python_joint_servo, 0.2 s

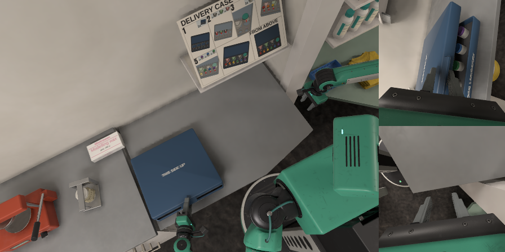R joints 76 63 -95 130 -103 73 -23, 417 -240 106, 0 14 -99, 100 0 0, 45. L joints 102 147 -131 125 134 -38 13, 253 484 120, 79 -43 -43, -48 0 -88, 26. Torso joints 730. Base. Camera 55 383 1365, 39 -5 -92, -43 -89 -14
right.servo_j([1.325, 1.107, -1.665, 2.261, -1.805, 1.270, -0.399])
right.gripper.move(0.045)
left.servo_j([1.788, 2.561, -2.282, 2.186, 2.342, -0.656, 0.226])
left.gripper.move(0.026)
torso.move(0.730)
base.move(0.000, 0.000, 0.000)

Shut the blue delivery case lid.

left.servo_j([1.788, 2.556, -2.283, 2.184, 2.342, -0.654, 0.230])
